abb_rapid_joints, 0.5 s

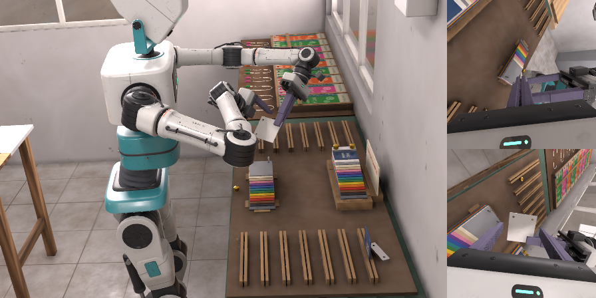R joints 75 30 -83 131 -138 72 -32, 419 49 198, 50 50 -70, 50 50 71, 100. L joints 79 19 -72 54 119 -103 -5, 478 52 200, -50 -50 -71, -50 -50 71, 2. Torso joints 407. Base. Camera 263 -1727 1039, 1 89 -46, 100 -5 -7
T_ROB_R: MoveAbsJ [74.7,29.7,-82.6,130.9,-137.7,72.3,-32.1], vmax, fine, tool0;
T_ROB_R: g_MoveTo 100.0;
T_ROB_L: MoveAbsJ [79.3,19.3,-72.4,54.2,118.5,-102.6,-5.2], vmax, fine, tool0;
T_ROB_L: g_MoveTo 2.0;
Set_torso [406.9];
Set_base [0.0,0.0,0.0];

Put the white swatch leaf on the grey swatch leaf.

T_ROB_R: MoveAbsJ [74.0,28.7,-83.2,129.2,-138.7,71.6,-32.4], vmax, fine, tool0;
T_ROB_L: MoveAbsJ [79.1,19.5,-72.3,54.5,118.6,-102.4,-5.1], vmax, fine, tool0;
T_ROB_L: g_MoveTo 0.0;
